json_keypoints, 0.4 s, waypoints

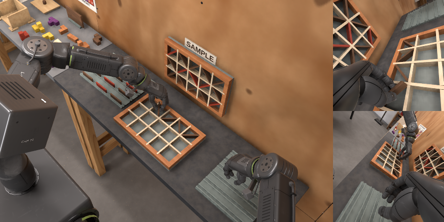R 500 -253 130, 0 0 -100, 17 99 0, 14, tips 13 26 104, 20 53 105, 5 53 105, -9 33 55, -17 33 50. L 580 146 43, -5 -10 -99, -69 72 -4, 1, tips 12 -33 105, 20 -46 105, 4 -47 105, -8 -36 47, -18 -35 43. Base. Camera 41 -435 995, 45 45 -78, 71 -70 0
{"right": {"points": [500.2, -253.0, 250.3, 497.0, -269.5, 130.2, 502.8, -236.0, 130.3], "thumb": [13.0, 26.2, 104.4], "index": [19.5, 52.6, 105.0], "middle": [5.3, 52.8, 104.8], "ring": [-8.5, 33.4, 55.2], "little": [-17.4, 32.8, 50.0]}, "left": {"points": [585.9, 158.4, 161.8, 572.7, 153.6, 42.1, 587.4, 138.2, 43.0], "thumb": [12.1, -32.6, 104.5], "index": [20.0, -46.5, 105.2], "middle": [4.5, -46.6, 105.5], "ring": [-8.3, -35.7, 47.5], "little": [-18.1, -35.0, 43.0]}, "base": [0.0, 0.0, 0.000]}

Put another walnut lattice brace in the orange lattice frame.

{"right": {"points": [500.2, -253.3, 250.2, 496.9, -269.9, 130.2, 502.8, -236.1, 130.3], "thumb": [13.1, 26.0, 104.5], "index": [19.1, 52.4, 105.0], "ring": [-8.6, 33.5, 54.8], "little": [-17.7, 32.8, 50.3]}, "left": {"points": [582.2, 153.6, 159.3, 575.3, 154.5, 39.1, 589.3, 140.1, 39.9], "thumb": [12.2, -45.6, 99.5], "index": [18.0, -38.5, 102.2], "middle": [4.4, -40.4, 102.3], "ring": [-8.4, -34.9, 48.1], "little": [-17.8, -35.0, 43.2]}, "base": [0.0, 0.1, 0.000]}
